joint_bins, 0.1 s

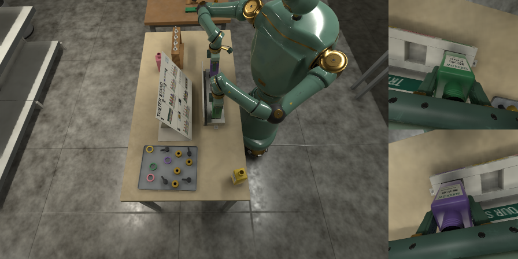R joints 59 66 -58 143 -146 123 64, 317 -256 111, 0 0 -100, 58 81 0, 51. L joints 75 5 -66 82 114 -137 -96, 492 -7 112, 0 0 -100, 58 81 0, 51. Torso joints 306. Base. Camera 929 443 1071, -24 -38 -89, -81 58 -3

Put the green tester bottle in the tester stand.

128 127 127 128 127 128 128 103 128 128 128 128 127 128 128 104 128 128 128 128
